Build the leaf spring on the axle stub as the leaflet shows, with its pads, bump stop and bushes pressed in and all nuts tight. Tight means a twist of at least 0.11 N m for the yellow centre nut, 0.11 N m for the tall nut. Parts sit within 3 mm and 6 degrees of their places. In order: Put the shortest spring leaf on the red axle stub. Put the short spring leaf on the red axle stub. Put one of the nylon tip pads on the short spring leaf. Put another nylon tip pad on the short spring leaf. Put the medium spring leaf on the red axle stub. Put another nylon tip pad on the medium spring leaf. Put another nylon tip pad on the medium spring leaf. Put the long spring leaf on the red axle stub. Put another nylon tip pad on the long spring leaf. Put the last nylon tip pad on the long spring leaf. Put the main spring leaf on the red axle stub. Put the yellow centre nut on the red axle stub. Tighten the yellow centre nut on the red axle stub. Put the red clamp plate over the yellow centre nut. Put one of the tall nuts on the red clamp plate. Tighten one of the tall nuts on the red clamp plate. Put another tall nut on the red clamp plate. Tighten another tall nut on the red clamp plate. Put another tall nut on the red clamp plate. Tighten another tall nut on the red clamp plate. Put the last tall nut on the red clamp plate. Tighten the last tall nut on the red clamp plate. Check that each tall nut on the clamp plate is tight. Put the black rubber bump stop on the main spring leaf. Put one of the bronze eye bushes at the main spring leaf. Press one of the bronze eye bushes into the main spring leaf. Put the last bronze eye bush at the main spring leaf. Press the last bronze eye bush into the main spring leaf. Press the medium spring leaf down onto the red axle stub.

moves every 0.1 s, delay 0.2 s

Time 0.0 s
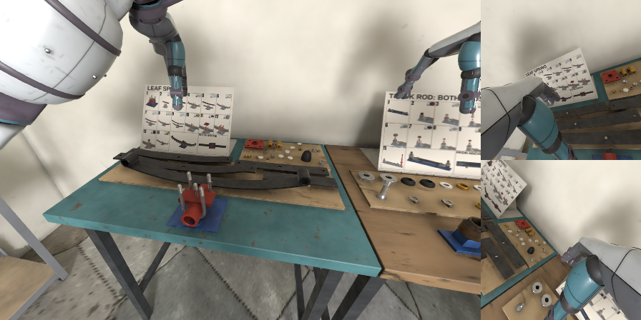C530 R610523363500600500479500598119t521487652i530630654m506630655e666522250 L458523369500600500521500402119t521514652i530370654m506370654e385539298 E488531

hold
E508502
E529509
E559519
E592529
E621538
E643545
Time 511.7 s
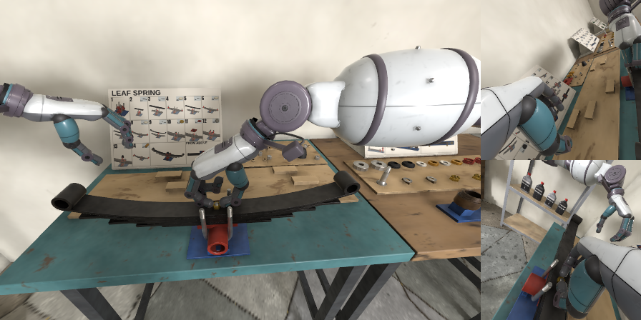C531 R482572325493600500400493503002t524541633i527573636m509555586e621512302 L412554356519596518431526432057t521481653i530403655m506404655e329522232 E496531

R501500500501518500500t502510495i502490495m500500498
R500500500501511500500e501493497
Rt501511495i501489495
R500500500500501500500t502512494i502489494m500500499
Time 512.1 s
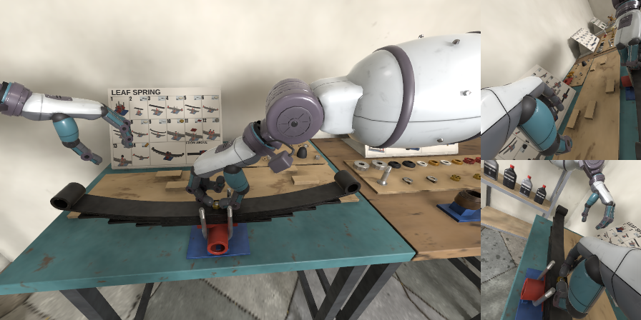C531 R483572325493600502405493529002t524541633i528573636m509555585e623504298 L412554356519596518431526432057t521481653i530403655m506404655e329522232 E496531

Ri502488494m500500498
Rt502513494m500501497
Rt501508496i501492496m500500498
Rt500503499i500497499m500500501
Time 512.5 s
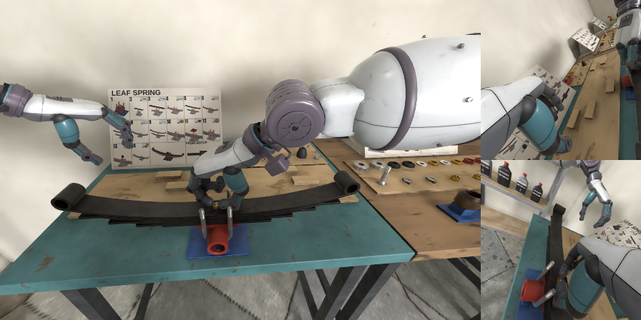C531 R482573325493600502405493531002t524541633i528573636m509555583e623504298 L412554356519597518431526432057t521481653i530403655m506404655e329522232 E496531

Rt500499500i500501500
Rm500500502
Rt500499500i500502500
Rt500498500
Rt500497500i500503500
Ri500503500m500500502
Rt501500500i499502500m500499505
Rt500501500m500499507
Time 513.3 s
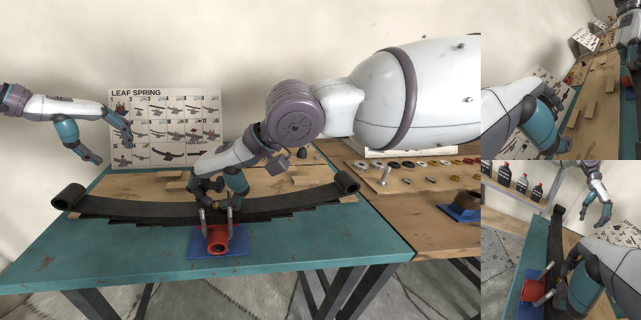C531 R482573325493600502405493531005t524539633i527575636m509555583e623504298 L412554356519597518431526432057t521481653i530403655m506404655e329522232 E496531

R501500500500498500500m500500506
R500500501500492500500m500500504
R500500501500486500500
R499500501500482500500
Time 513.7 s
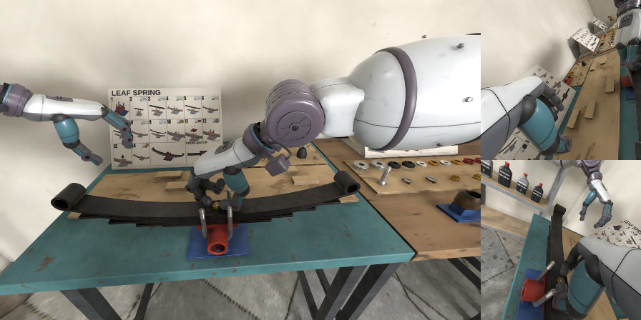C531 R483573325493600502405493529006t524539633i526577636m509554590e623505298 L412554356519596518431526432057t521481653i530403655m506404655e329522232 E496531

R500500500500481500500m500500501
R500500500499481500500e495516509
R499500500499481500500
R498500501500481500500
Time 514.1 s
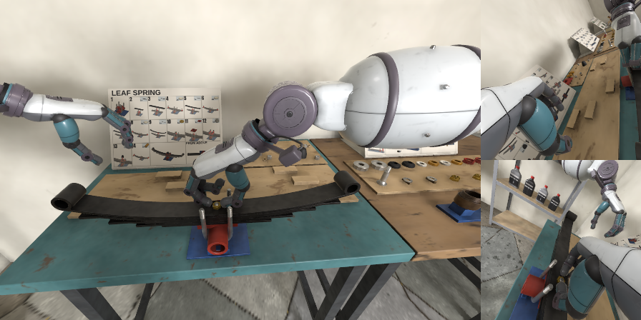C531 R482573325493600501400493506006t524539633i526577636m509554592e623511301 L412554356519597518431526432057t521481653i530403655m506404655e329522232 E496531

R499501500500481500500
R500500500499481500500e488513512
R500501500499482499500
R499500500500489499500
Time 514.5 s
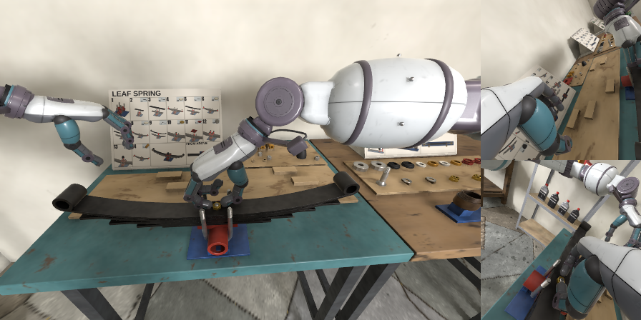C531 R482573325493600499403493478006t524539633i526577636m509554593e619519306 L412555356519597518431526432057t521481653i530403655m506404655e329522232 E496531

R499500500500496500500
hold
hold
Rt500502500i500497500
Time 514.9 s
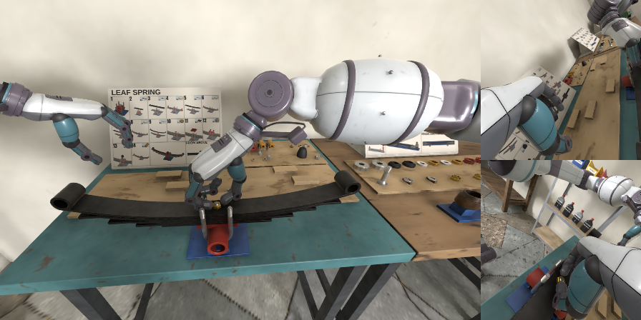C531 R482573325493600497408493462006t524539633i526577636m509554593e616521308 L412554356519597518431526432057t521481653i530403655m506404655e329522232 E496531

Rt500505500i501494500
hold
Rt500500499i500499499
Rt500503498i500496497m500500499
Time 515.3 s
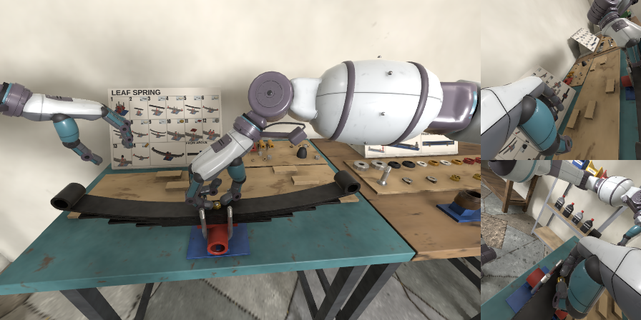C531 R482573325493600497408493462003t524541634i527574637m509554593e616521308 L412554356519597518431526432057t521481653i530403655m506404655e329522232 E496531

Rm500500497
R500500500500501500500t500505498i501495497
R500500500500508500500i501494497m500500497
R500500500500515500500m500500496
R500500500500518500500t500506498i501493497m500500496e511485489
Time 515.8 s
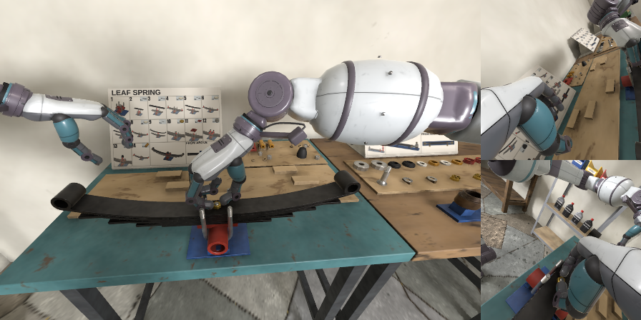C531 R482573324493600497408493463002t524541633i527574636m509554590e616521308 L412554356519597518431526432057t521481653i530403655m506404655e329522232 E496531

R501500500500519500500t501507498m500500496
R501500500500519500500t501507497i501492496m500500497
R501501500500519500500t501508497m500500497e507481489
R500501500501519500500i502491496m500501497
